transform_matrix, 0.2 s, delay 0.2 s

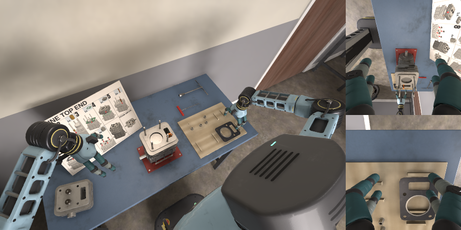R 403 -443 40, 0 -4 -100, -100 -1 0, 88, tips 18 -51 131, 19 53 131, -19 53 131, -19 -52 131. L 415 256 304, 0 -31 -95, 100 1 -1, 112, tips 19 67 131, 19 -66 131, -19 -66 131, -19 66 131. Base. Camera 117 174 923, 45 -30 -84, -48 -88 6
right matrix: 0.015 -1.000 -0.002 0.403 -0.999 -0.015 -0.037 -0.443 0.037 0.003 -0.999 0.040; gripper: 0.088; thumb: 0.018 -0.051 0.131; index: 0.019 0.053 0.131; middle: -0.019 0.053 0.131; ring: -0.019 -0.052 0.131
left matrix: -0.011 1.000 -0.003 0.415 0.952 0.010 -0.307 0.256 -0.307 -0.006 -0.952 0.304; gripper: 0.112; thumb: 0.019 0.067 0.131; index: 0.019 -0.066 0.131; middle: -0.019 -0.066 0.131; ring: -0.019 0.066 0.131
base: 0.000 0.000 0.000

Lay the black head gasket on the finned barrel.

right matrix: 0.014 -1.000 0.003 0.405 -0.999 -0.014 -0.039 -0.444 0.039 -0.002 -0.999 0.008; gripper: 0.048; thumb: 0.018 -0.028 0.112; index: 0.019 0.032 0.115; middle: -0.019 0.033 0.116; ring: -0.019 -0.029 0.113
left matrix: -0.011 1.000 -0.002 0.415 0.951 0.010 -0.308 0.255 -0.308 -0.006 -0.952 0.304; gripper: 0.111
